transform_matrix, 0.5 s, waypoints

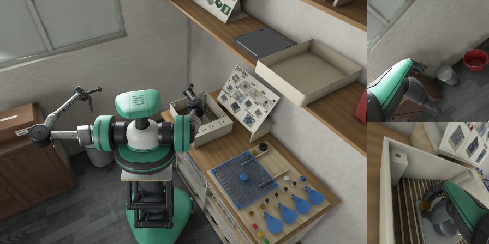R 603 -332 810, -1 1 -100, -18 -98 -1, 20, tips 13 29 124, 24 64 125, 7 64 125, -10 40 60, -21 40 54. L 366 406 1095, 0 0 -100, -91 -42 0, 96, tips 15 12 123, 21 -106 124, 4 -106 125, -13 -107 122, -28 -104 102. Base. Camera -839 -222 2271, 67 1 -74, 1 -100 -1
right matrix: 0.983 -0.183 -0.007 0.603 -0.182 -0.983 0.007 -0.332 -0.008 -0.005 -1.000 0.810; gripper: 0.020; thumb: 0.013 0.029 0.124; index: 0.024 0.064 0.125; middle: 0.007 0.064 0.125; ring: -0.010 0.040 0.060; little: -0.021 0.040 0.054
left matrix: 0.424 -0.905 0.002 0.366 -0.905 -0.424 0.001 0.406 0.000 -0.003 -1.000 1.095; gripper: 0.096; thumb: 0.015 0.012 0.123; index: 0.021 -0.106 0.124; middle: 0.004 -0.106 0.125; ring: -0.013 -0.107 0.122; little: -0.028 -0.104 0.102
base: 0.000 0.000 0.000

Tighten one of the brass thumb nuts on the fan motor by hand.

right matrix: 0.827 0.563 0.000 0.604 0.563 -0.827 0.001 -0.333 0.000 -0.001 -1.000 0.811; gripper: 0.031; thumb: 0.014 0.023 0.124; index: 0.024 0.069 0.125; middle: 0.007 0.070 0.125; ring: -0.010 0.040 0.063; little: -0.021 0.040 0.057
left matrix: 0.425 -0.905 0.002 0.365 -0.905 -0.425 0.002 0.405 -0.001 -0.003 -1.000 1.096
